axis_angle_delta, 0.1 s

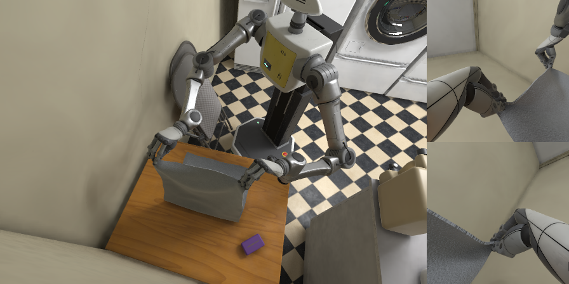R 873 226 1157, 82 32 -47, 42 22 88, 0, tips 18 45 134, 26 57 137, 5 44 132, -11 51 132. L 631 467 1158, 96 13 -26, -29 31 -91, 0, tips 17 -42 135, 26 -52 135, 8 -52 136, -11 -52 132. Camera 846 659 1889, -24 -46 -86, -87 49 -2

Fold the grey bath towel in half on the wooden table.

right position: 0.0 0.0 0.0; gripper: 0.0; thumb: 0.3 2.5 -1.2; index: -0.5 -2.0 -0.8; middle: 0.0 -0.1 -0.1; ring: 0.0 0.1 0.0
left position: 0.0 0.0 0.0; thumb: 0.4 -2.8 -1.2; index: -0.5 1.3 -0.6; middle: -0.2 0.9 -0.5; ring: 0.0 0.0 0.0
